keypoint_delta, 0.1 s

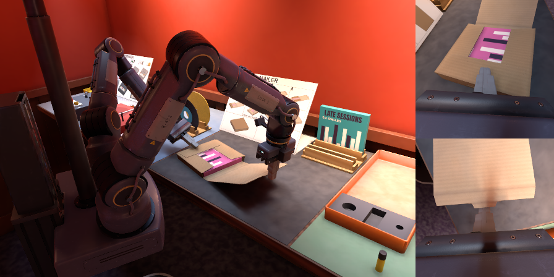R 166 515 787, -7 99 12, 83 -1 56, 0. L -89 578 1138, 71 54 -45, -63 20 -75, 0. Base. Camera 623, -3 43 90, 100 6 0

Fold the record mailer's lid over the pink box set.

R497464507480494527480494528 L501504500499503500499503500 B500500500
